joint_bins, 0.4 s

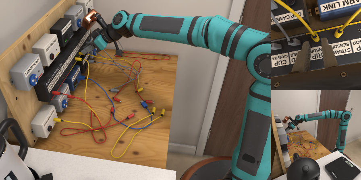R joints 52 1 102 45 36 -59, 601 -544 167, 75 -29 -59, 35 94 0, 22. Camera 555 428 738, -13 -75 -65, -98 18 -1

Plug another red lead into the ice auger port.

129 126 127 126 131 130 50
